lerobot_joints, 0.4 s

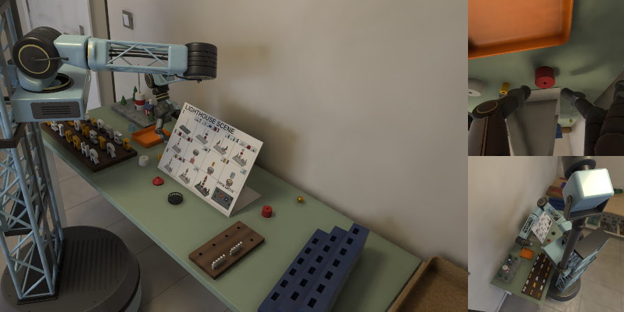R joints 11 89 60 121 -108 95 92, 505 210 59, 25 -46 -85, 92 38 7, 58, tips 0 -42 176, 30 125 157, 0 40 178, -30 124 157. Torso joints 639. Base. Camera 332 -1312 951, 24 81 -54, 97 -24 8
{"j1.pos": 10.9, "j2.pos": 88.9, "j3.pos": 60.1, "j4.pos": 120.7, "j5.pos": -108.4, "j6.pos": 95.3, "j7.pos": 92.5, "grip.pos": 38, "thumb_x.pos": 0.0, "thumb_y.pos": -41.8, "thumb_z.pos": 175.7, "index_x.pos": 30.3, "index_y.pos": 124.5, "index_z.pos": 157.0, "middle_x.pos": 0.0, "middle_y.pos": 39.6, "middle_z.pos": 178.3, "ring_x.pos": -30.3, "ring_y.pos": 124.4, "ring_z.pos": 157.1, "t1.pos": 639.5, "forward.pos": 0.0, "left.pos": 0.0, "turn_left.pos": 0.0}

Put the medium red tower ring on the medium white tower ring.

{"j1.pos": 10.4, "j2.pos": 91.1, "j3.pos": 58.3, "j4.pos": 119.1, "j5.pos": -110.8, "j6.pos": 94.5, "j7.pos": 92.6, "grip.pos": 33, "thumb_x.pos": 0.0, "thumb_y.pos": -37.6, "thumb_z.pos": 175.7, "index_x.pos": 30.3, "index_y.pos": 120.5, "index_z.pos": 160.0, "middle_x.pos": 0.0, "middle_y.pos": 32.4, "middle_z.pos": 177.3, "ring_x.pos": -30.3, "ring_y.pos": 120.4, "ring_z.pos": 160.1, "t1.pos": 639.7, "forward.pos": 0.1, "left.pos": 0.0, "turn_left.pos": 0.0}
